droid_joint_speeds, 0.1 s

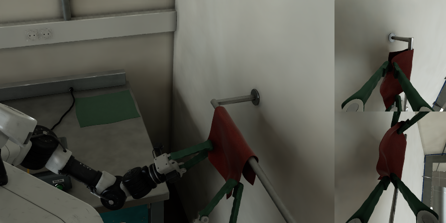R joints 21 25 -31 121 46 21 -135, 542 -301 1156, 75 -8 66, -34 81 48, 2. L joints 92 2 -114 69 65 -4 -39, 660 -179 1139, 51 -69 51, -53 21 82, 6. Torso joints 458. Camera -129 -471 1878, 70 39 -59, 49 -87 2

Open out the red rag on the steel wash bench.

[0.00, 0.00, 0.00, 0.00, 0.00, 0.00, 0.00, 1.00, 0.00, 0.00, 0.00, 0.00, 0.00, 0.00, 0.00, 0.96, 0.000]
